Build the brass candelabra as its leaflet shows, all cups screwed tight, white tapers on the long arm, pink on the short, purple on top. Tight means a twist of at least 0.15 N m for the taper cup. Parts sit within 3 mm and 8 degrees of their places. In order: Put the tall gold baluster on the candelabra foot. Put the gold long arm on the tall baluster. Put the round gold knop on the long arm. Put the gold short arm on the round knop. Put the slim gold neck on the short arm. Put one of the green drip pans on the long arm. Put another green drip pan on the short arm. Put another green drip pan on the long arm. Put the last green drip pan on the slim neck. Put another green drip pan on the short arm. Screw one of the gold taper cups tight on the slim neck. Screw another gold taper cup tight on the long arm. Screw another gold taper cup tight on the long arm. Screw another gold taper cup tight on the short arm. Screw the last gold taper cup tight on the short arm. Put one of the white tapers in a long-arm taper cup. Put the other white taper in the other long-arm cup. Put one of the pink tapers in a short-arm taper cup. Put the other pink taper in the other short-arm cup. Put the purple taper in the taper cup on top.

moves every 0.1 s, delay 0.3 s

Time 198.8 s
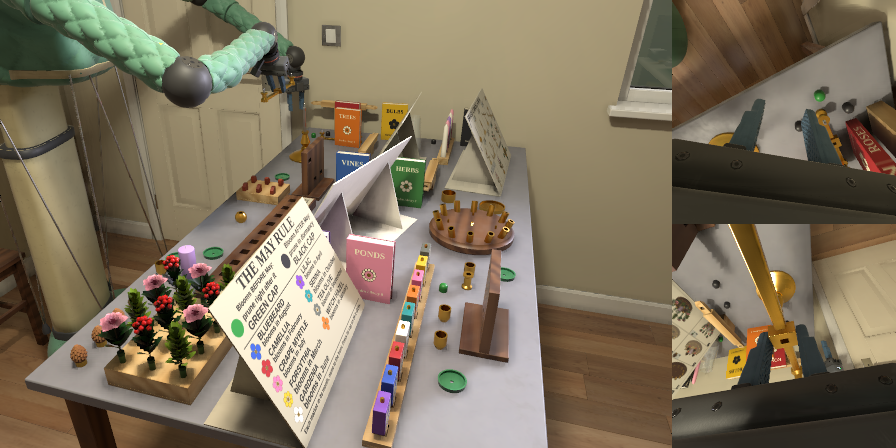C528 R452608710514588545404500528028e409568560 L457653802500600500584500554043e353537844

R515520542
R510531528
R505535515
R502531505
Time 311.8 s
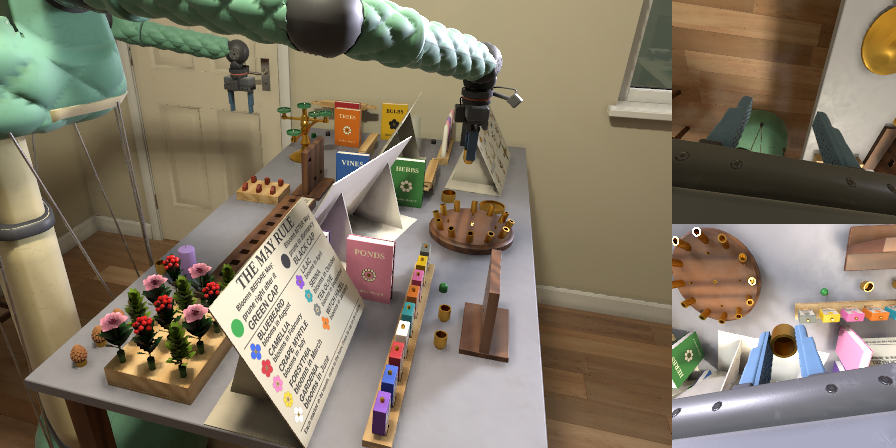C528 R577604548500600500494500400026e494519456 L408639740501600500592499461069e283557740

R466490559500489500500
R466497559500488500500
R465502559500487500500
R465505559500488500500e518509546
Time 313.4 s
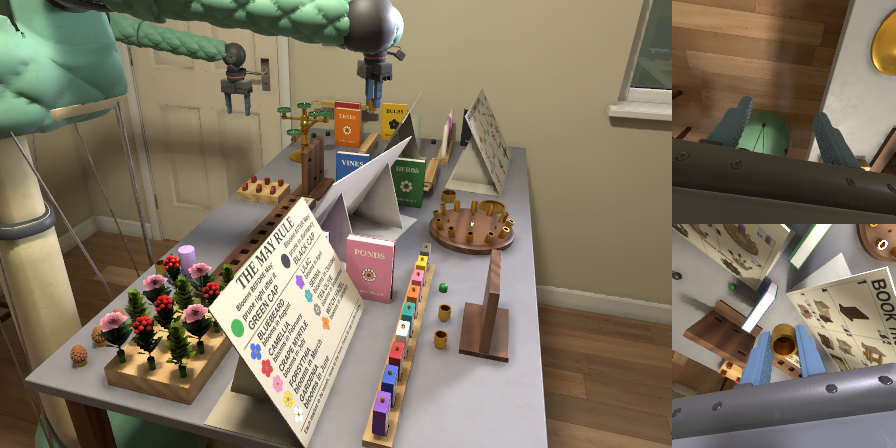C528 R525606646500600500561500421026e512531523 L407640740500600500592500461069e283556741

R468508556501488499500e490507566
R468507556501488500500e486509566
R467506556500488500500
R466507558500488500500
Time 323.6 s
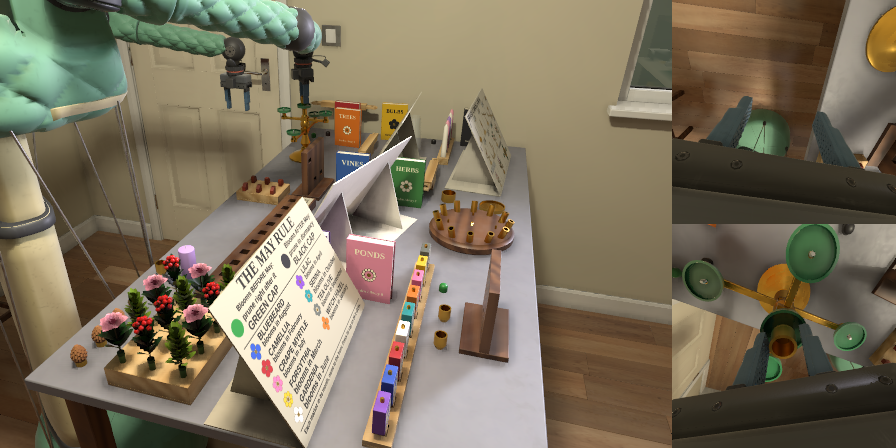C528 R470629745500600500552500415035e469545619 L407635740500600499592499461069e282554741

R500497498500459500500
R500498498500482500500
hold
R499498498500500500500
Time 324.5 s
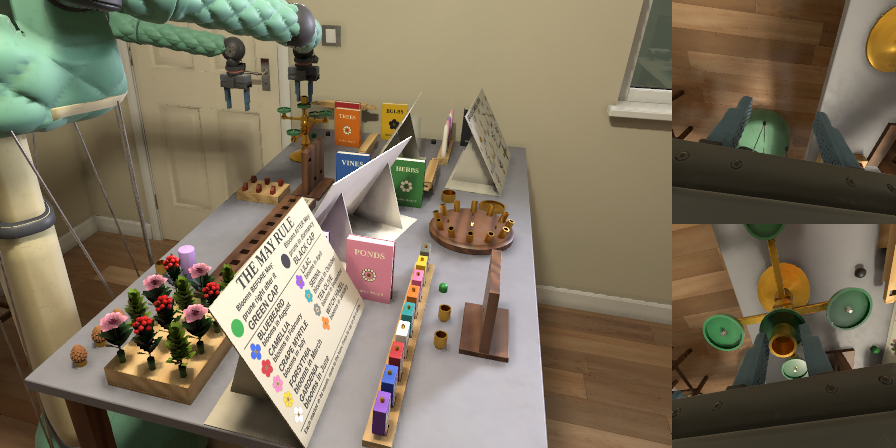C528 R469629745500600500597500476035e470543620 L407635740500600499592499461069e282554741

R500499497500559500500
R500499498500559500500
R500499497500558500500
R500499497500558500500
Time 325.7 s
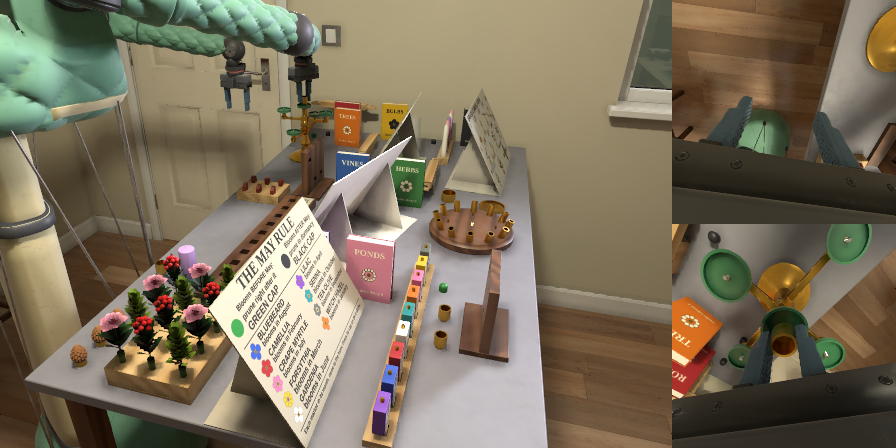C528 R470629745500600500410500455026e468550619 L407635740500600499592499461069e282554741

R500499497500557500500
R500499497500558500500
R500499497500558500500e482511513
R500499498500559500500
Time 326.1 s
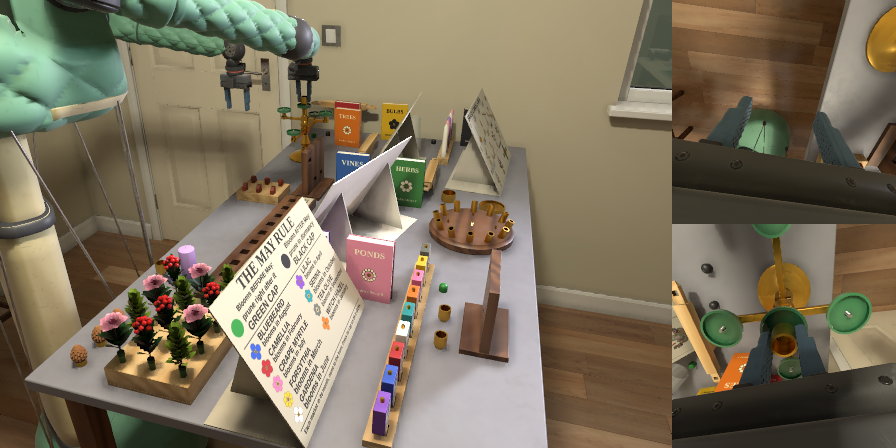C528 R470629745500600500407500537026e468552618 L407635741500600499592499461069e282554741

R500499498500558500500
R500499498500558500500
R500499498500557500500
R500499497500557500500
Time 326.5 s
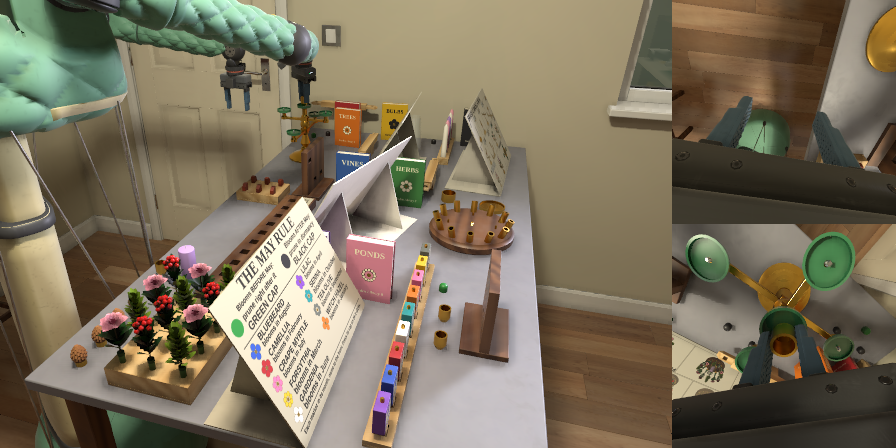C528 R470629745500600500455500589026e467555618 L407635740500600499592499461069e282554741

R500499497500559500500
R500499498500558500500
R500499498500558500500
R500499498500547500500
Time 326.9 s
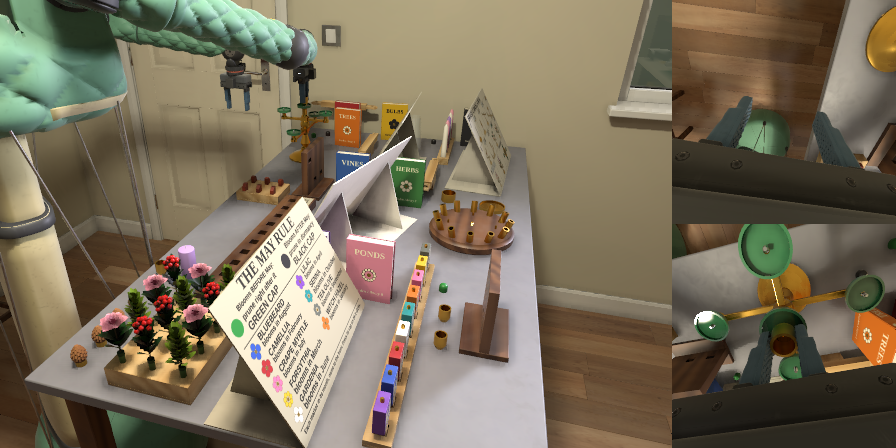C528 R470629745500600500536500593026e465558618 L407635740500600499592499461069e282554741

R500499498500525500500
hold
hold
R500499498500477500515
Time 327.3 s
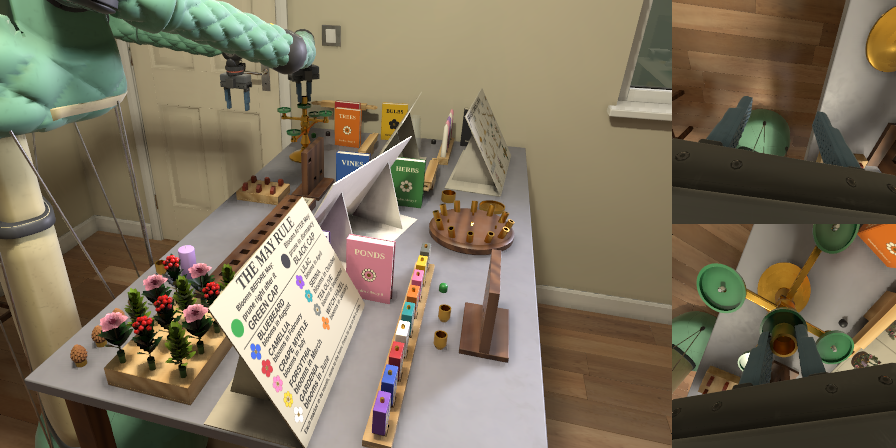C528 R469629745500600499593500537026e464561618 L407635740500600499592499461069e282554741

R500499497500454500509
R500499497500443500500
R500498498500441500500
R500496499501442500500
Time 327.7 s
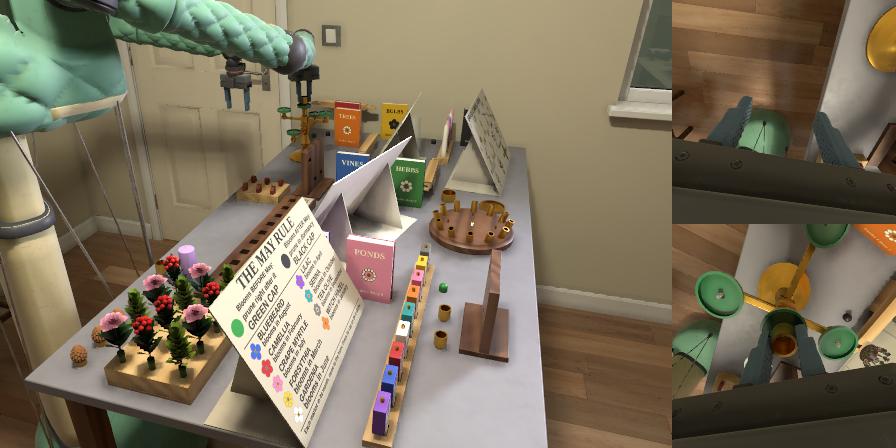C528 R469629745500600499589500545026e464560618 L407635740500600499592499461069e282554741

R500497498501442500500
R500498497500442500500e489496512
R499497498500443500500
R499497499500441500500
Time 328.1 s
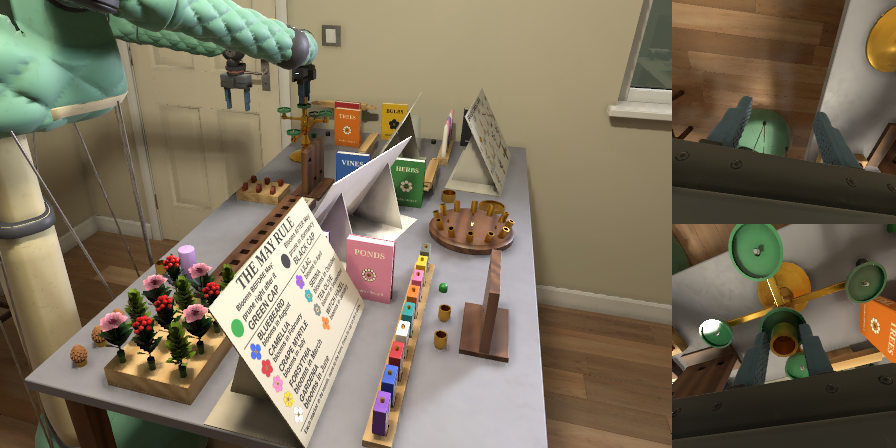C528 R470629745500600500528500596035e466557618 L407635740500600499592499461069e282554741

R500497499500443500500
R500498498500442500500
R500498498500443500500
R500498498500442500500
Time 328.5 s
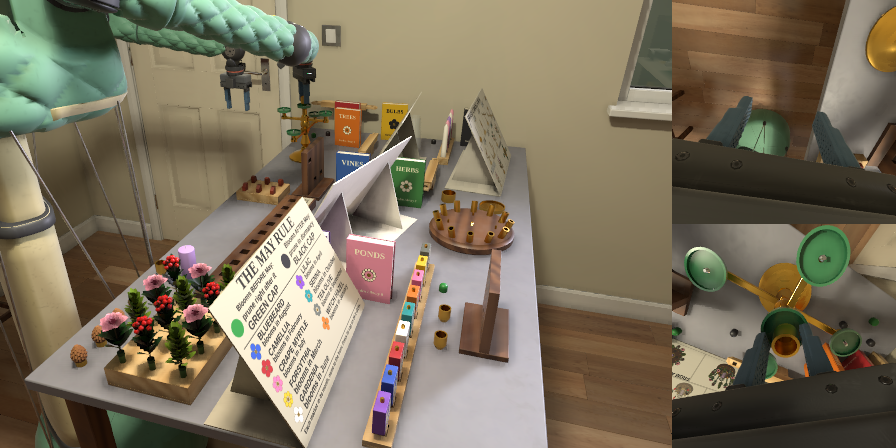C528 R470629744500600500438500578035e467553618 L407635740500600499592499461069e282554741

R499498498500443500500
R499498498500441500500
R500498498500441501500
R500498498500443501500
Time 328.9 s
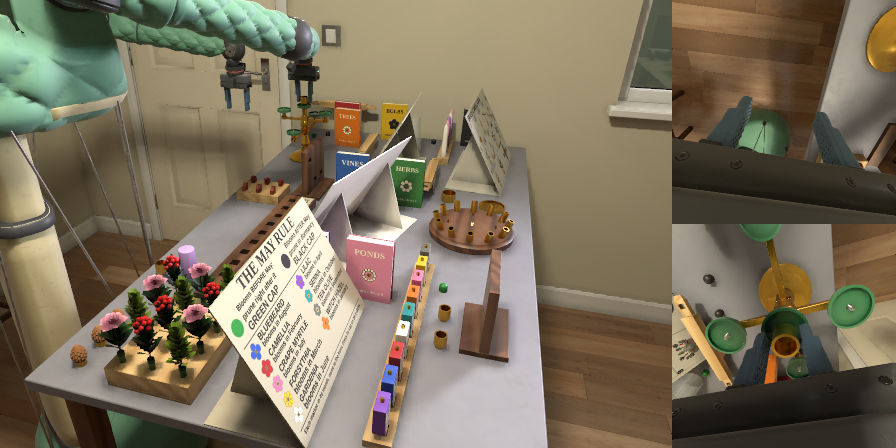C528 R471629745501600500400501508035e468550618 L407635740500600499592499461069e282554741

R500498498500443500500
R500497499500443500500
R500498499500442500500
R500498498500442500500
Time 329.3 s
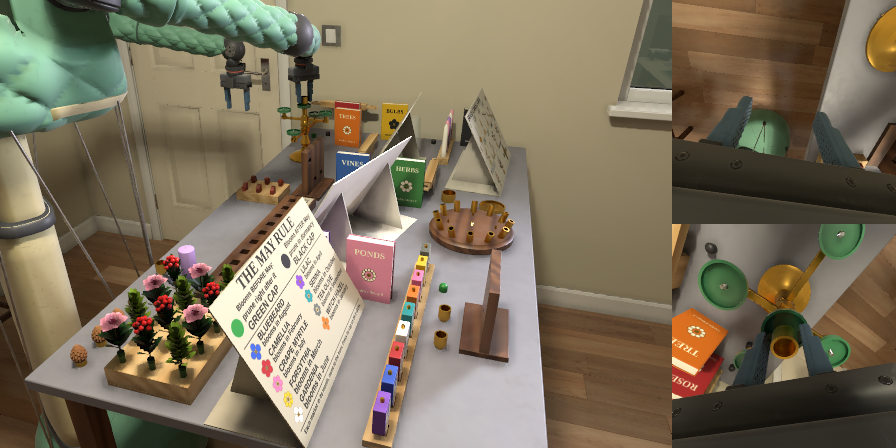C528 R471629745500600500428500431035e469548619 L407635740500600499592499461069e282554741

R499498497500442500500
R499498498500442500500e486504511
R499498498500443500500
R499498498500443500500
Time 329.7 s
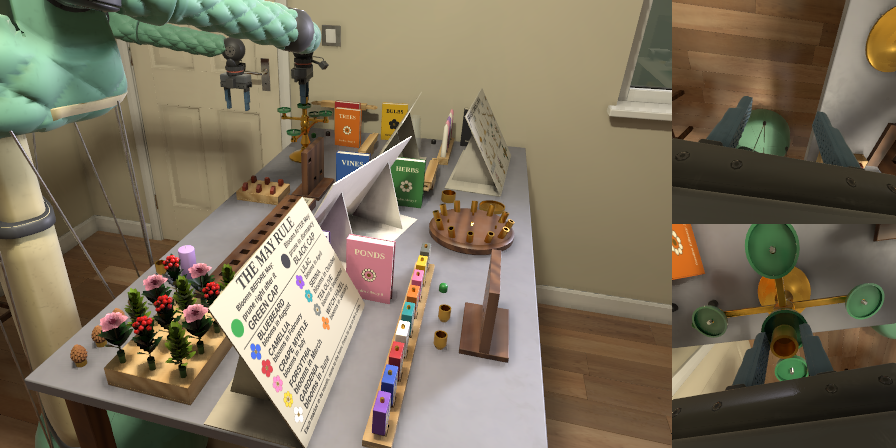C528 R470629745500600500503500400035e469546619 L407635740500600499592499461069e282554741

R500498498500443500500
R500498499500443500500
R499498499500459500500
R499497499500480500500
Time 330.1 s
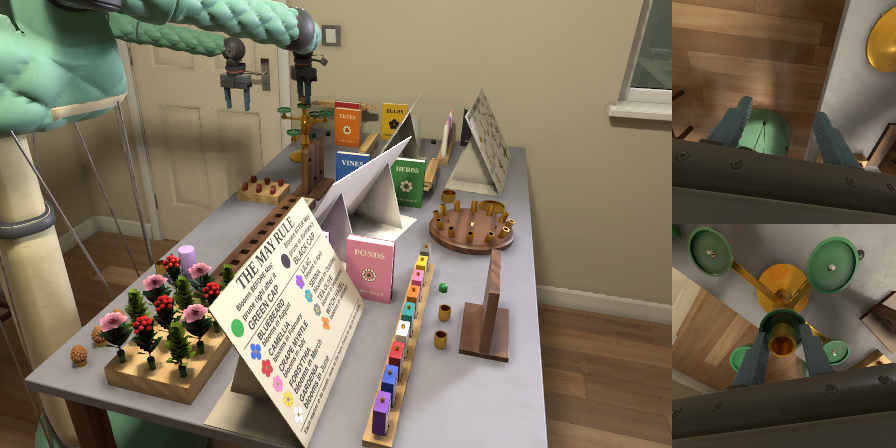C528 R470629745500600500576500435035e470545619 L407635740500600499592499461069e282554741

hold
hold
hold
hold
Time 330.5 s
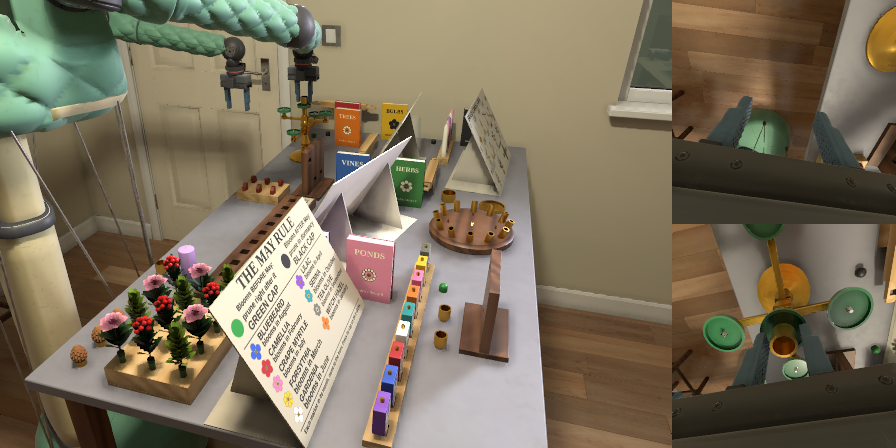C528 R469629745500600500597500477035e470544620 L407635740500600499592499461069e282554741

R500498497
R501499496
R501499496
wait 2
R500498498500523500482
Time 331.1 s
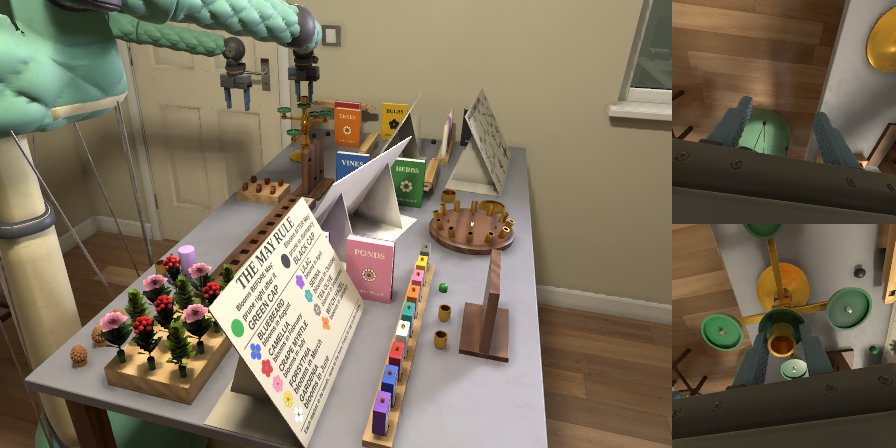C528 R470629745500600500597500477035e470544619 L407635740500600499592499461069e282554741

R500498498500547500500
R500498498500557500500
R503498498500558500500
R503498498500558500500
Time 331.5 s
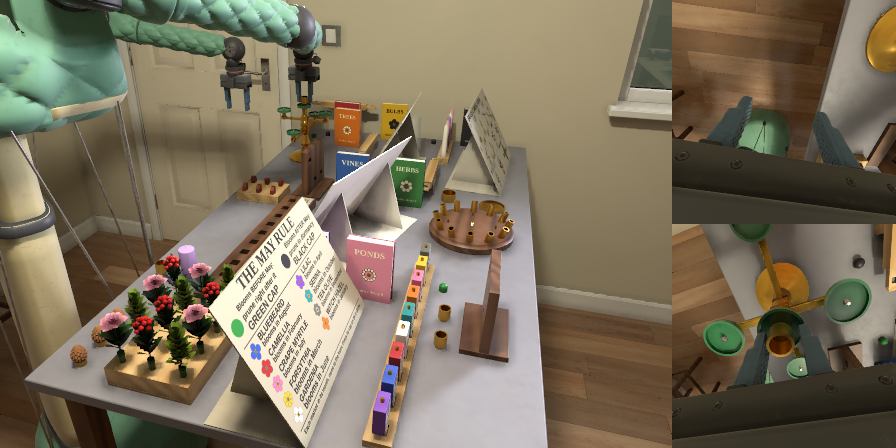C528 R469629745500600500585500448026e470545619 L407635740500600499592499461069e282554741

R503499497500559500500
R503499497500559499500
R503499497500558499500e484512510
R503499496500558499500
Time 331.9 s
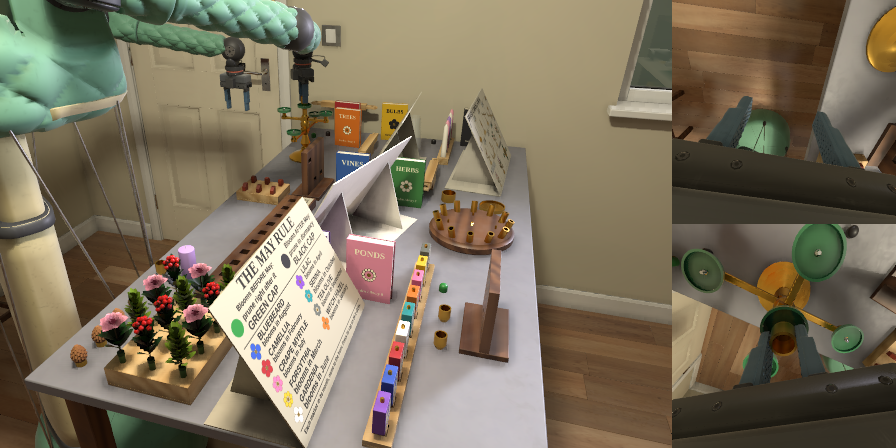C528 R469629745500600500519500402026e469546619 L407635741500600499592499461069e282554741

R503499496500559499500
R503499495500558500500
R502499495500558500500
R502499495500558500500
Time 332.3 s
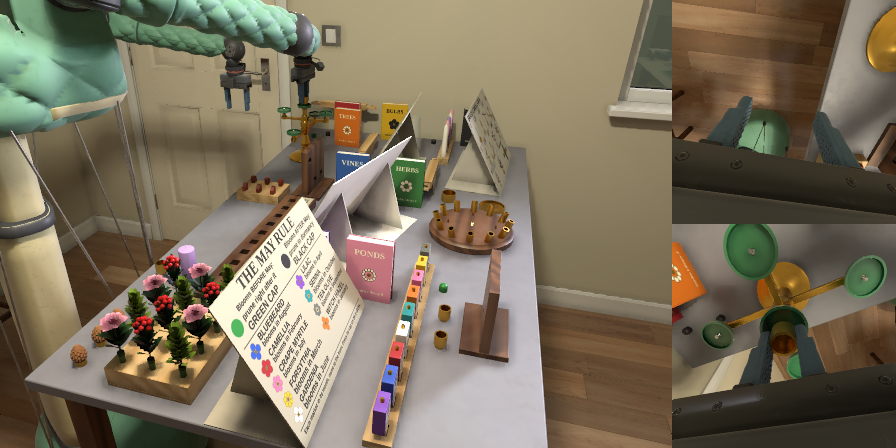C528 R470629746500600500439500420026e469549618 L407635741500600499592499461069e282554741

R502499495499558500500
R502499495499558500500
R501499495499559500500
R501499495499558500500
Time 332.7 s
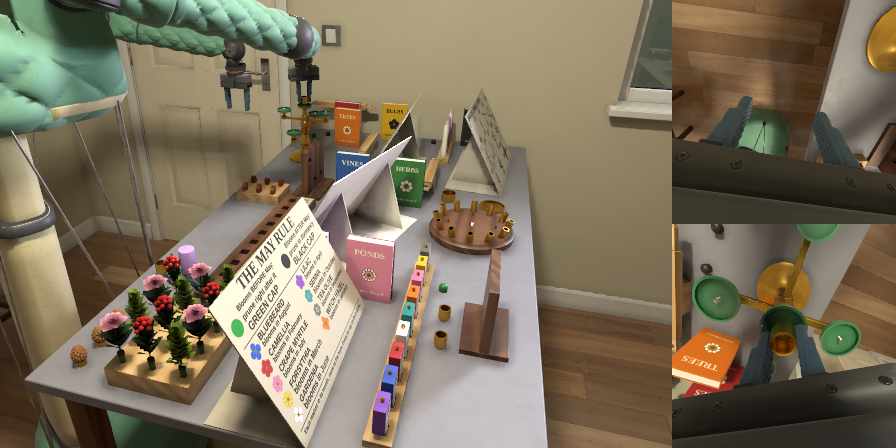C528 R470629745500600501402500480026e469551618 L407635740500600499592499461069e282554741

R501499495499558500500
R501499495499558500500
R500499496499558500500
R500498496499558500500
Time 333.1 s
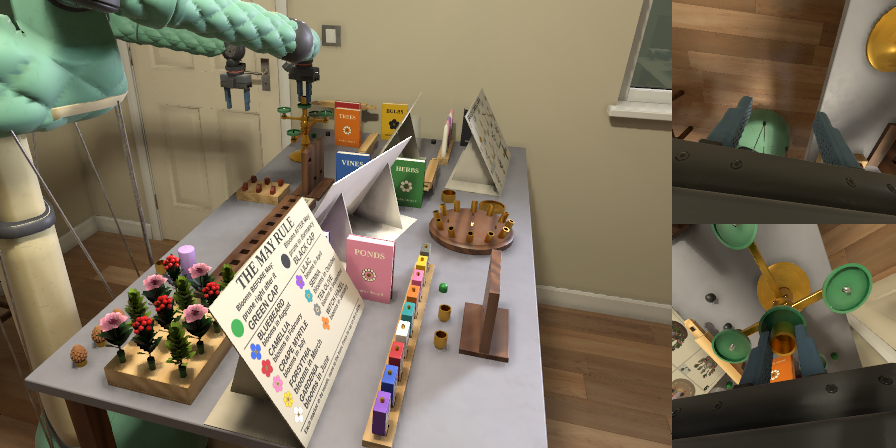C528 R471629745500600501427499568026e468553617 L407635741500600499592499461069e282554741

R500498496499559500500
R500498495500558500500e484510510
R500498496500557500500e482510511
R500498496500559500500
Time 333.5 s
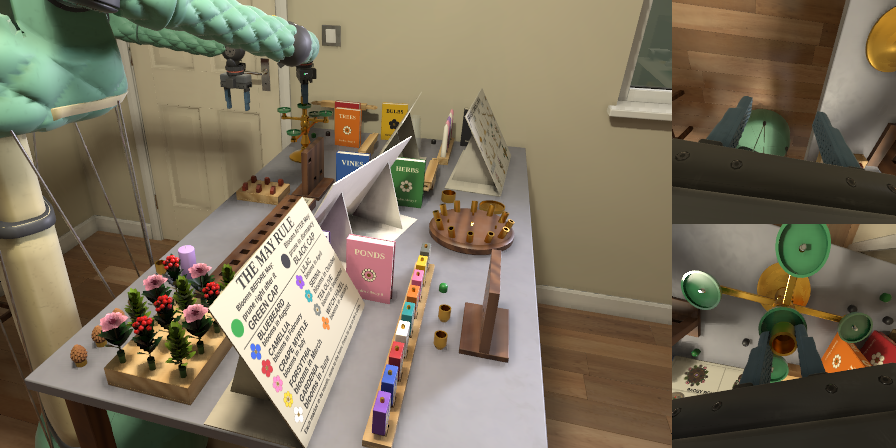C528 R470630744500600500491500600026e467555617 L407635741500600499592499461069e282554741

R500498496500558500500
R500498496500558500500
R500498496500541500500
R501498497500519500500
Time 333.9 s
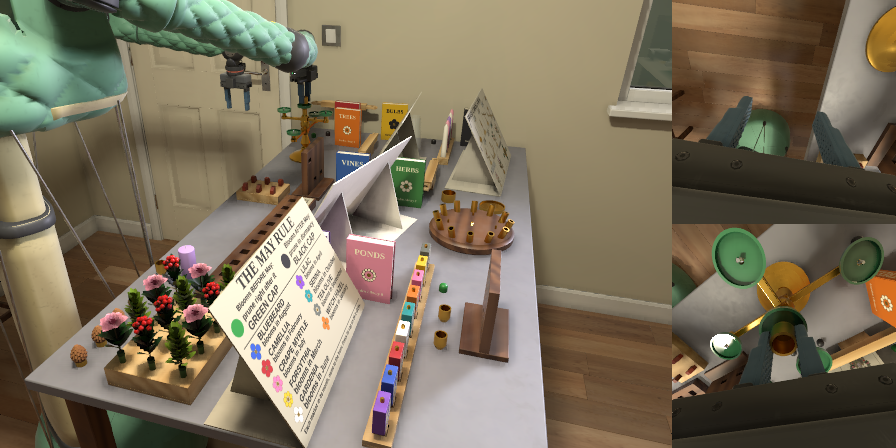C528 R470630744500600500575500566026e465560617 L407635740500600499592499461069e282554741

R501498497
hold
R500498497
hold
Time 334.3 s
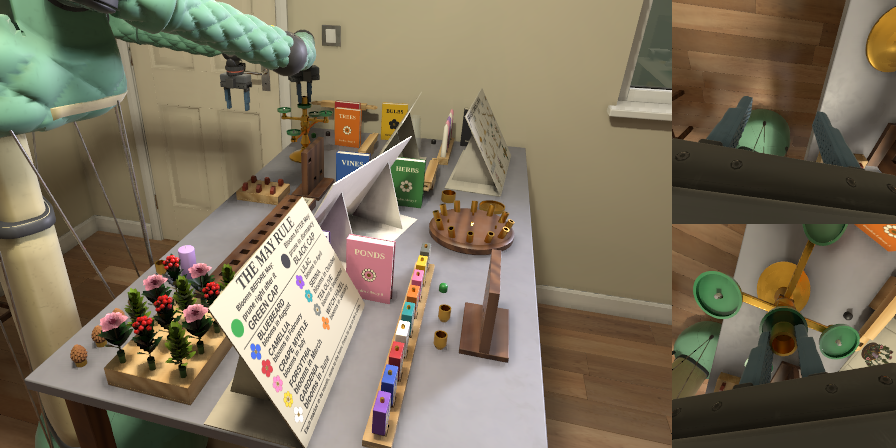C528 R470630744500600500594500534026e464561617 L407635740500600499592499461069e282554741

hold
hold
hold
R499498497
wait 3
R500498497500477500515e492489513
R500498497500453500509
R500498497500442500500
R501498498500442500500
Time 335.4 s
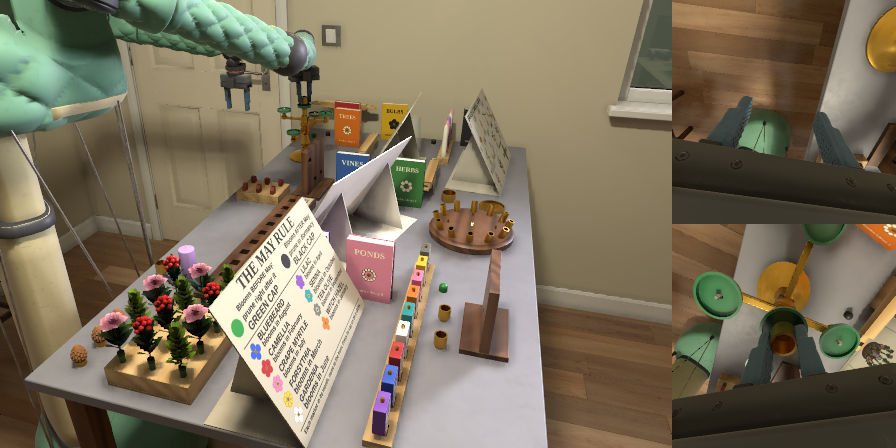C528 R470630744500600500593500536026e465560617 L407635740500600499592499461069e282554741

R501498499500443500500
R500498499500442500500
R500498498500443500500
R500497498500442500500
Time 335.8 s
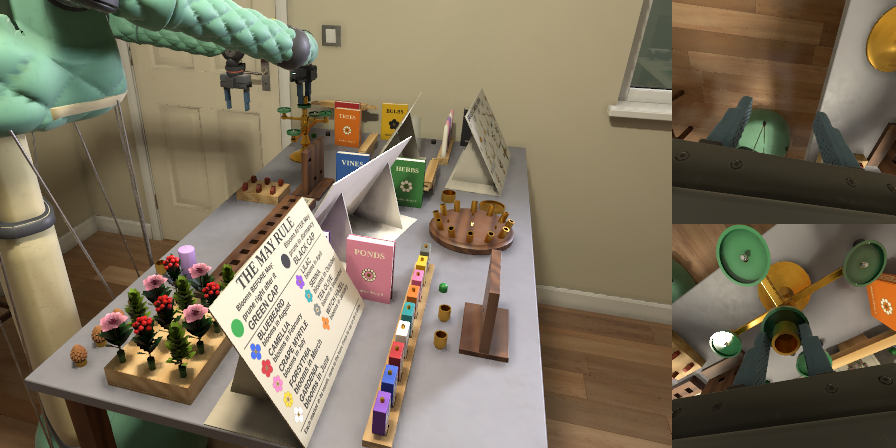C528 R470630744500600500537500593035e466556617 L407635740500600499592499461069e282554741

R500498497500443500500
R499498498500441500500
R499498498500442500500
R499497498500443500500
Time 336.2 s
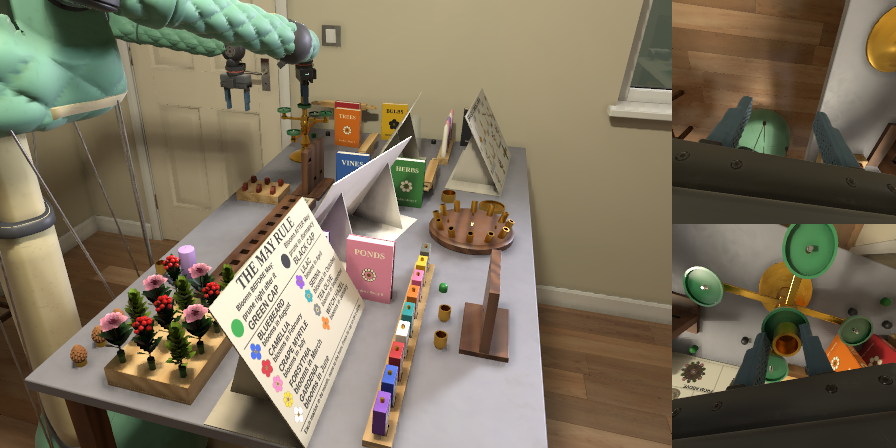C528 R471630744501600500456501590035e468552618 L407635740500600499592499461069e282554741

R500497498500442501500
R500498499500442501500
R499499498500442500500
R499498498500442500500
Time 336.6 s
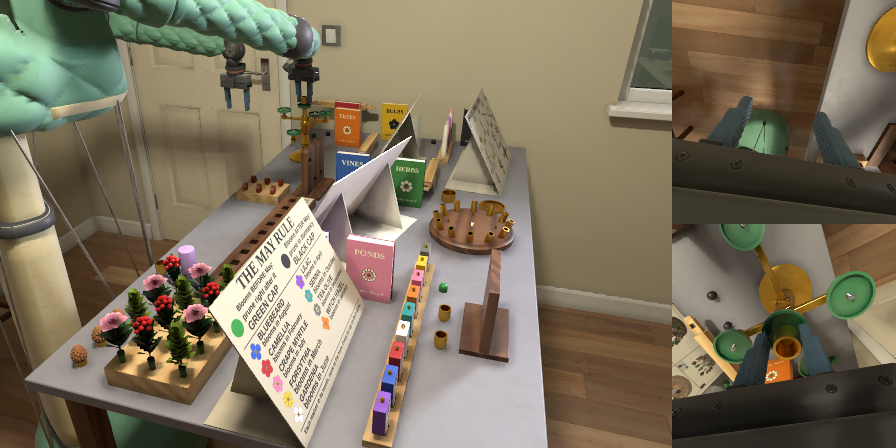C528 R471630744501600500407501538035e469550618 L407635740500600499592499461069e282554741

R500497498500441500500
R500497499500442500500
R500498498500442500500e486504511
R500499498500442500500
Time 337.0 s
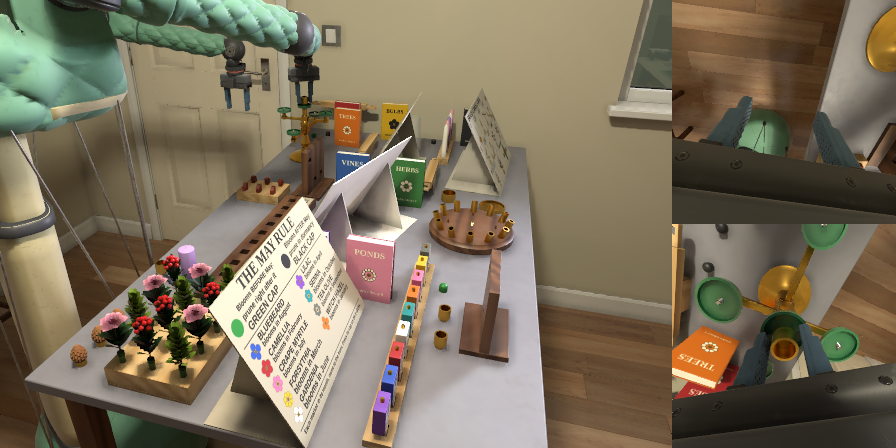C528 R471630744500600500410500456035e469548618 L407635740500600499592499461069e282554741

R500499497500442501500
R500497498500441500500
R499498498500442500500
R499498499500442500500
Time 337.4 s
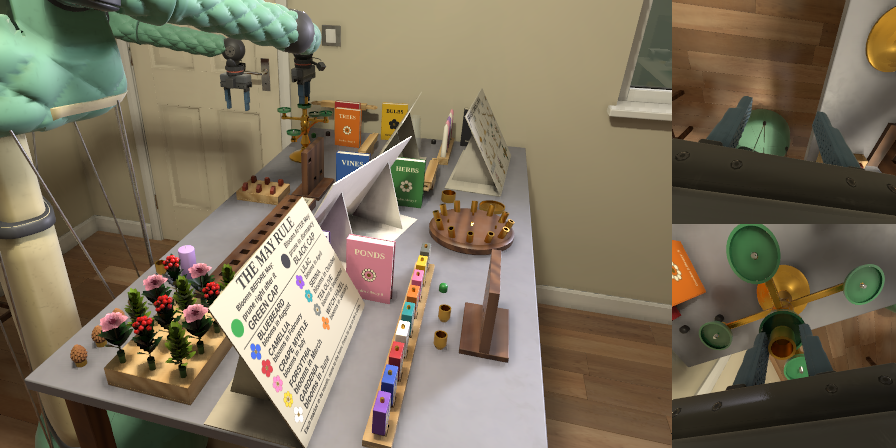C528 R470630745500600500471500404035e469547619 L407635740500600499592499461069e282554741

R500498499500441500500
R500498498500442500500e487496514
R500497498500444500500
R500497498500459500500
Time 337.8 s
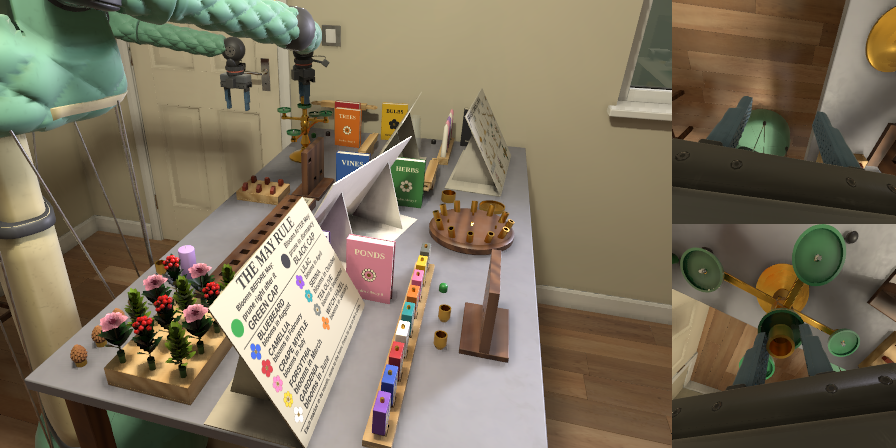C528 R470630745500600500562500421035e470545619 L407635740500600499592499461069e282554741

R500499498500481500500
R500498498500496500500
hold
R499498498500501500482
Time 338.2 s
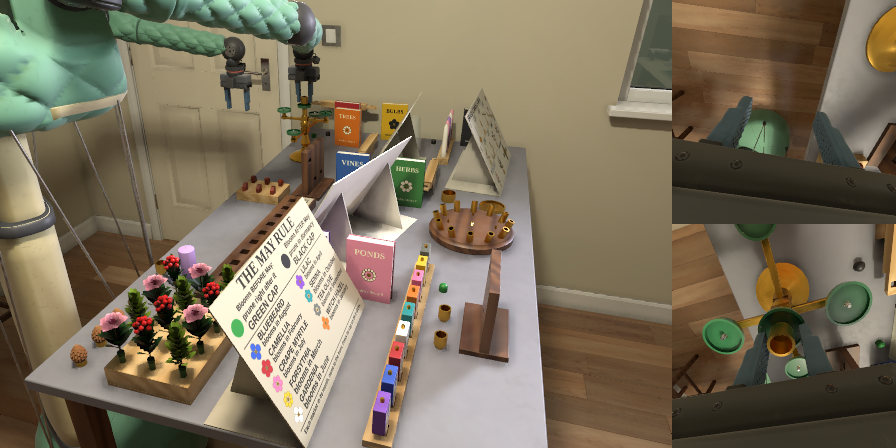C528 R470630745500600500597500476035e470542620 L407635740500600499592499461069e282554741

R500498498500517500500
R500498498500539500500
R500498498500553500500
R502498498500558500500
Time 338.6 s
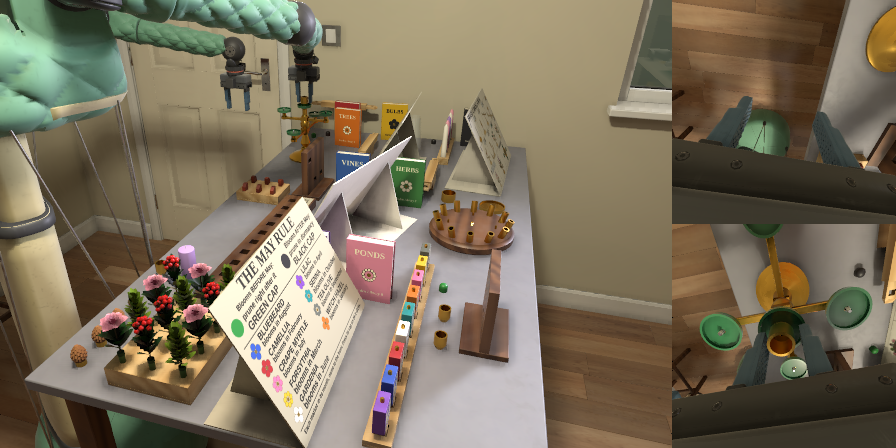C528 R470630745500600500595500469030e470542620 L407635740500600499592499461069e282554741

R502498498500558500500
R503498498500559500500
R503498498500558499500
R503498497500559499500
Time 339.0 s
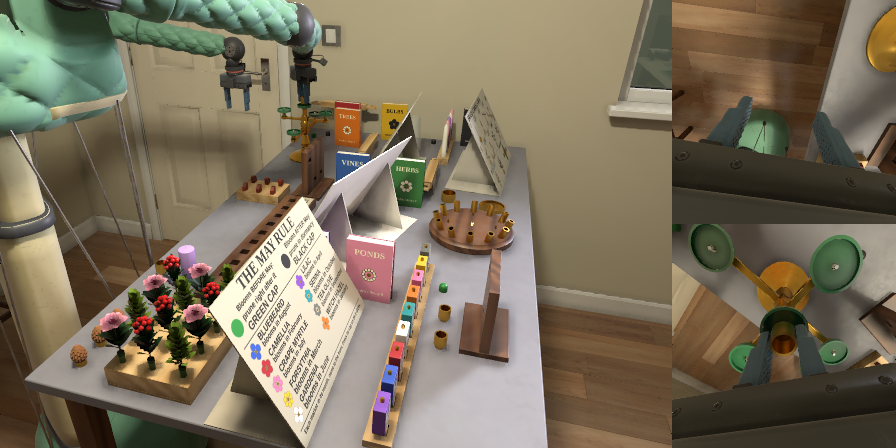C528 R469630745500600500554500416027e470543620 L407635741501600499592499461069e282554741

R503498496500558499500
R503499496500558500500
R503499495500558500500
R503499495500559499500
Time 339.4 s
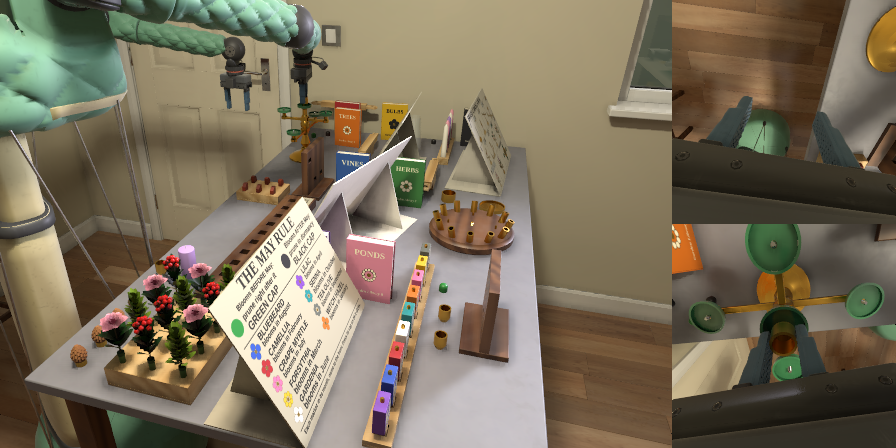C528 R470630746500600500474500403027e469544620 L407635741500600499592499461069e282554741

R502499495499559499500
R502499495499558500500
R501499496499558500500
R501499495499559500500
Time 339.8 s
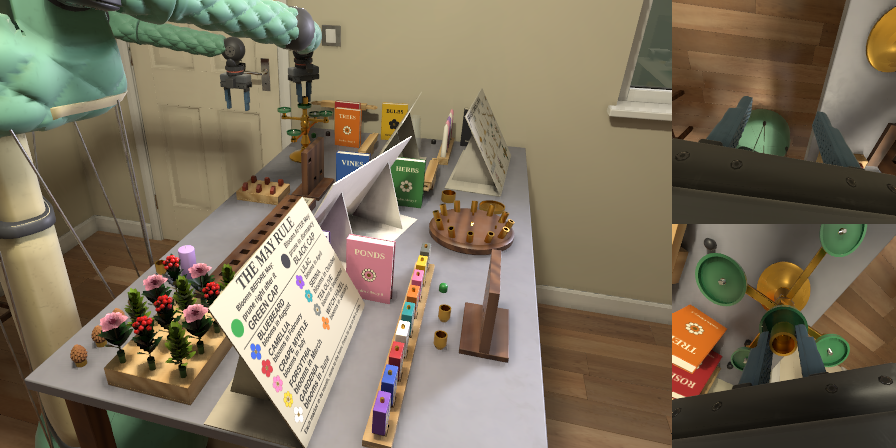C528 R470630745500600501407500464027e469546619 L407635740500600499592499461069e282554741

R500499495499559500500
R500498495500559500500e485511510
R500498495499558500500e483511511
R500498496499558500500
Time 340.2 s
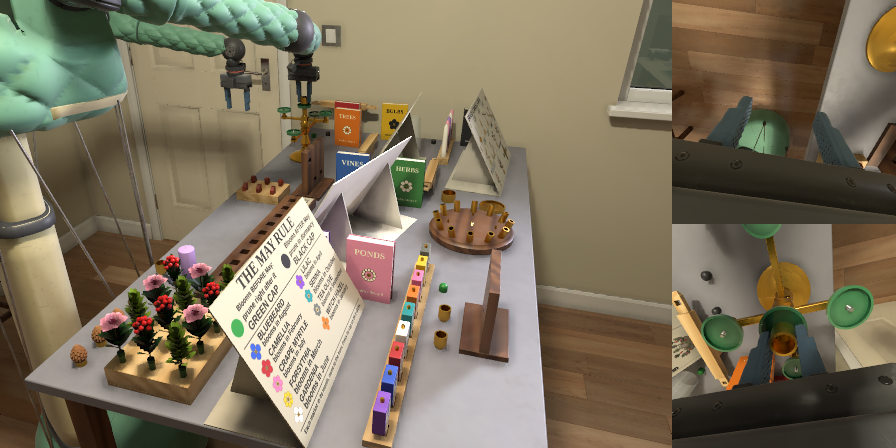C528 R471630745500600501411500546027e469547618 L407635741500600499592499461069e282554741

R499498496499558500500
R499498496500559500500
R499498496500558500500
R499498496500559500500
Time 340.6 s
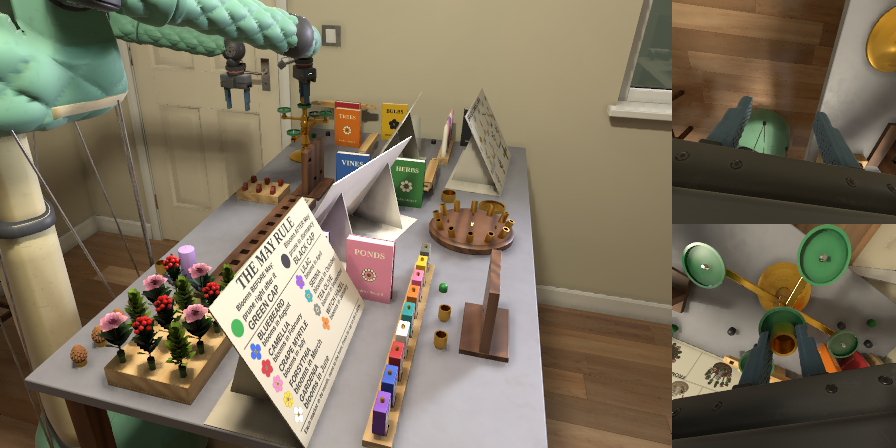C528 R470630745500600500474500597027e468550618 L407635740500600499592499461069e282554741

R499498496500558500500
R499498496500559500500
R499498497500558500500e482512511
R499498497500548500500e479518510
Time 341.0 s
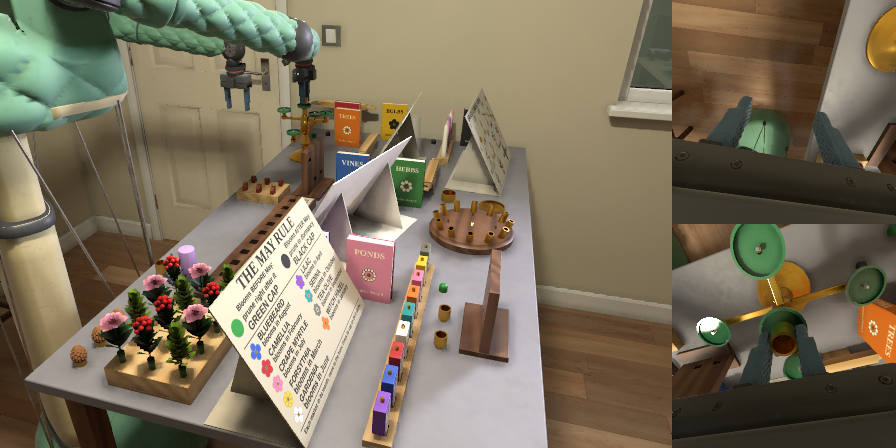C528 R470630744500600500554500584027e468553618 L407635740500600499592499461069e282554741

R499498497500525500500
hold
hold
hold
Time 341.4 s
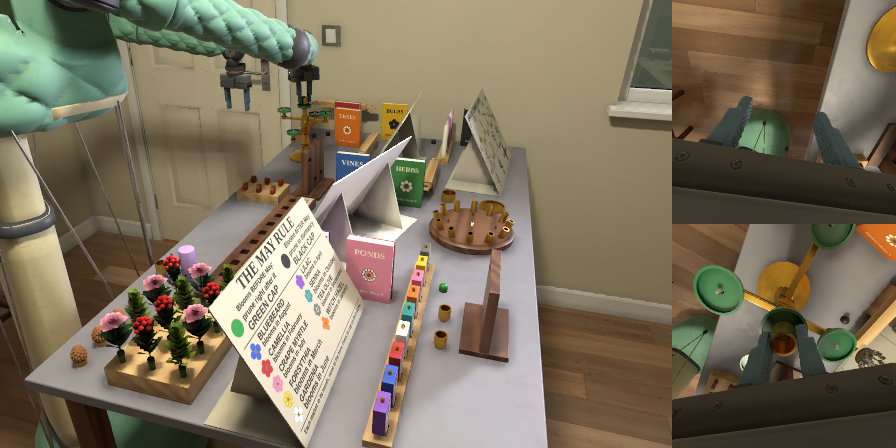C528 R470630744500600499593500536027e466558617 L407635740500600499592499461069e282554741

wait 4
R500498497501477501515
R500498497501454501508
R500498497500444500500
R500498498500443500500
